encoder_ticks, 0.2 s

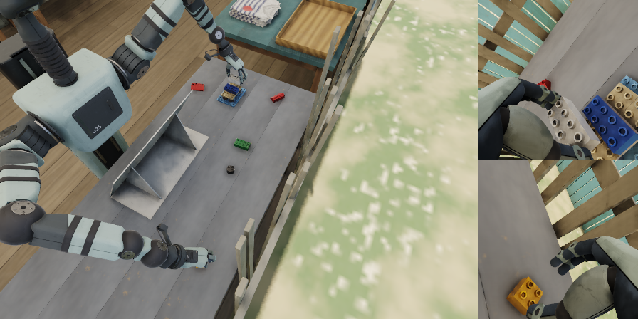R joints 110 28 41 79 18 -11 -64, 623 -159 62, 0 0 -100, 80 60 0, 49, tips 13 9 104, 20 70 105, 5 70 105, -8 34 55. L joints 154 41 -77 109 -53 -7 -57, 279 567 93, 0 0 -100, -100 -7 0, 58, tips 13 -6 105, 19 -77 107, 5 -76 105, -8 -35 47. Torso joints 632. Base. Camera 810 -232 945, -27 44 -86, 84 54 1
3305,2372,2516,2950,2251,1917,1315,49,13,9,104,20,70,105,5,70,105,-8,34,55,3796,2519,1172,3285,1443,1966,1394,58,13,-6,105,19,-77,107,5,-76,105,-8,-35,47,632,0,0,2048

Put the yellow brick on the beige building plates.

3303,2372,2516,2947,2250,1916,1314,50,13,8,105,20,70,105,5,70,106,-8,34,56,3793,2546,1169,3267,1440,1969,1384,43,14,-36,100,19,-69,108,5,-55,101,-8,-36,47,632,0,0,2048
